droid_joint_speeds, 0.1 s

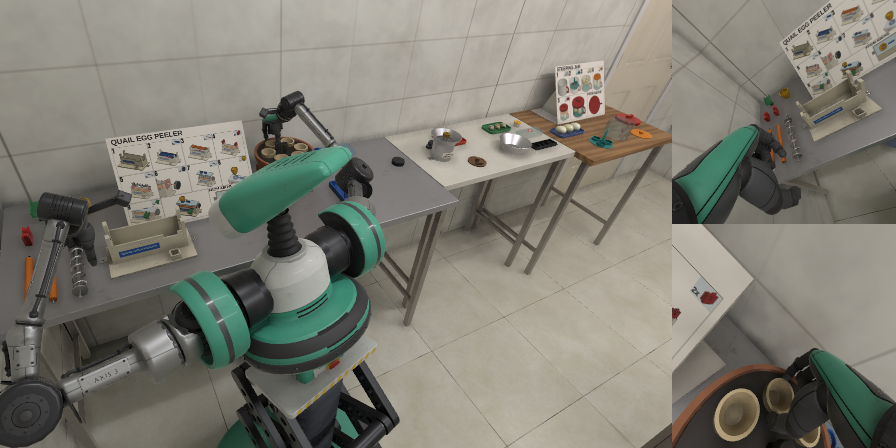R joints 100 50 -51 65 63 -82 10, 697 -404 155, -1 0 -100, 100 -5 -1, 31, tips 15 15 125, 15 77 126, 7 45 63, -10 43 56, -22 42 51. L joints 105 92 -43 128 100 -94 33, 401 315 236, 0 0 -100, -100 10 0, 30, tips 15 -16 124, 15 -77 126, 7 -44 74, -10 -40 66, -21 -39 59. Torso joints 130. Base. Camera -434 423 920, 53 -57 -63, -68 -73 9

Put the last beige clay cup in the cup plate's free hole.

[0.00, 0.00, 0.00, 0.00, 0.00, 0.00, 0.00, 0.66, 0.008, -0.012, 0.001, 0.003, 0.020, 0.003, 0.000, 0.000, 0.000, 0.000, 0.000, 0.000, 0.000, 0.000, 0.000, 0.00, 0.00, 0.00, 0.00, 0.00, 0.00, 0.00, 0.69, 0.000, 0.000, 0.000, 0.000, 0.000, 0.000, 0.000, 0.000, 0.000, 0.000, 0.000, 0.000, 0.000, 0.000, 0.000, 0.000, 0.000, 0.000, 0.00]
